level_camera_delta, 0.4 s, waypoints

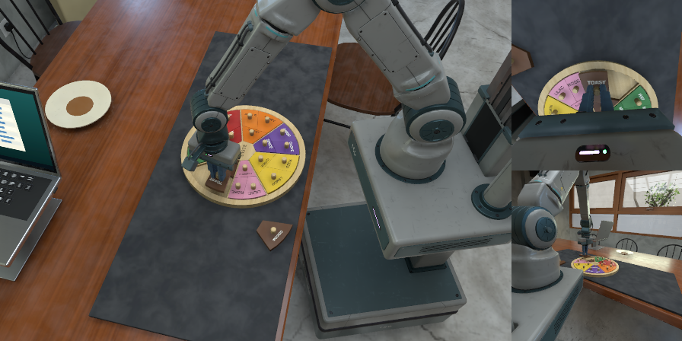R -100 859 582, 0 100 -1, -91 0 42, 12. Base. Camera 1661, -1 82 57, 100 1 0

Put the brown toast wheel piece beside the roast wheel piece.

R502512504492499508488 B500500500
